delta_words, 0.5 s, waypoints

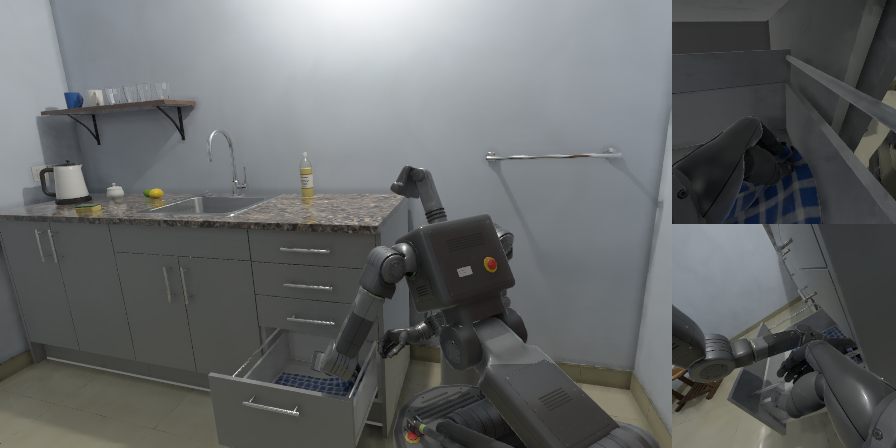R 129 765 1209, -59 35 -73, -77 0 63, 21, tips 15 28 124, 21 64 125, 4 65 125, -12 65 122, -28 67 109. L 47 995 1405, 60 80 -7, -27 12 -95, 0, tips 14 -37 125, 17 -52 126, 4 -48 126, -13 -47 122, -27 -49 109. Camera 1250, -1 24 97, 100 6 0

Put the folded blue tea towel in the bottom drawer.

R open 1t500500500m500500500r500500500l500499501 L down 18 away 12 tipnear 1 tipleft 4t503474489i502515494m501508496r500500500l500500500
